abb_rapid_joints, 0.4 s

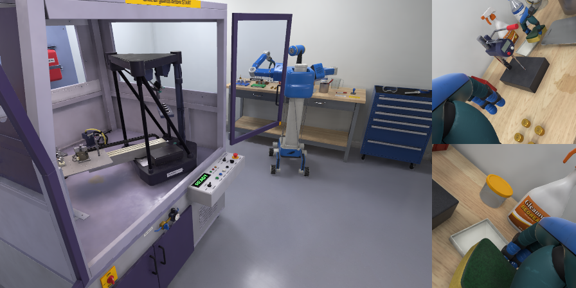R joints 65 68 -66 109 -130 72 -98, 620 -230 265, 3 7 -100, 95 -33 1, 39, tips 16 18 125, 21 72 126, 4 71 127. L joints 36 80 5 118 105 -90 1, 448 278 484, 0 0 -100, -70 72 0, 96, tips 15 9 124, 21 -103 125, 4 -102 125. Torso joints 628. Base. Camera -3221 530 1075, 90 12 -43, 13 -99 -1
T_ROB_R: MoveAbsJ [65.4,68.1,-66.4,109.1,-129.7,72.0,-97.6], vmax, fine, tool0;
T_ROB_R: g_MoveTo 38.9;
T_ROB_R: Set_thumb [15.6,17.6,125.1];
T_ROB_R: Set_index [21.2,71.8,125.7];
T_ROB_R: Set_middle [3.9,71.4,126.6];
T_ROB_L: MoveAbsJ [35.6,80.0,5.5,117.9,104.9,-89.8,0.6], vmax, fine, tool0;
T_ROB_L: g_MoveTo 96.0;
T_ROB_L: Set_thumb [15.1,8.8,124.1];
T_ROB_L: Set_index [21.5,-102.6,124.9];
T_ROB_L: Set_middle [3.7,-102.2,125.0];
Set_torso [628.5];
Set_base [0.0,0.0,0.0];

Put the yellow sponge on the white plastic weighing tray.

T_ROB_R: MoveAbsJ [68.3,56.9,-67.0,88.3,-131.5,74.7,-92.4], vmax, fine, tool0;
T_ROB_R: g_MoveTo 24.2;
T_ROB_R: Set_thumb [14.8,25.5,124.1];
T_ROB_R: Set_index [21.1,68.1,125.4];
T_ROB_R: Set_middle [3.9,66.4,124.6];
T_ROB_L: MoveAbsJ [35.4,80.0,5.7,118.0,105.0,-89.8,0.7], vmax, fine, tool0;
T_ROB_L: Set_thumb [15.1,8.2,124.7];
T_ROB_L: Set_index [21.4,-102.6,124.9];
T_ROB_L: Set_middle [3.8,-102.4,125.0];
Set_base [0.0,0.1,0.0];
